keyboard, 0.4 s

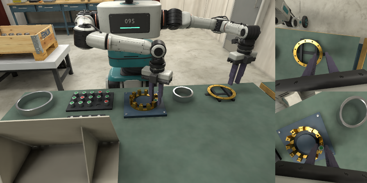R 77 501 683, 0 100 0, 89 0 -46, 29. L 505 477 812, 0 100 0, 95 0 30, 34. Base. Camera 1405, -1 55 84, 100 2 0

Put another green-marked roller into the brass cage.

R> r10
